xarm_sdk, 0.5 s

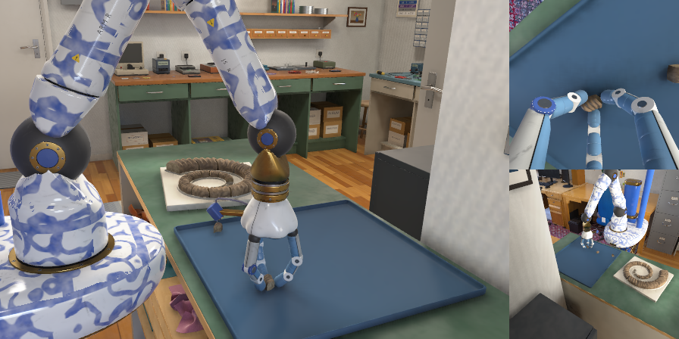R 380 -107 20, 0 0 -100, 88 47 0, 22, tips 0 -19 147, 17 10 147, -16 9 147. Base. Camera 78 -716 441, 39 86 -32, 91 -41 2
arm.set_servo_cartesian([379.7, -107.1, 19.8, -179.9, 0.1, 117.9])
arm.set_gripper_position(131)
arm.move_thumb(0.0, -18.7, 146.7)
arm.move_index(16.5, 9.6, 146.5)
arm.move_middle(-16.4, 9.3, 146.6)
base.move(0.0, 0.0, 0.0)

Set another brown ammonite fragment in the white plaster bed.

arm.set_servo_cartesian([380.0, -107.1, 18.4, -180.0, 0.2, 117.9])
arm.set_gripper_position(9)
arm.move_thumb(0.0, -11.3, 144.7)
arm.move_index(8.9, 5.5, 144.0)
arm.move_middle(-9.0, 5.2, 144.1)
base.move(0.1, 0.1, 0.0)
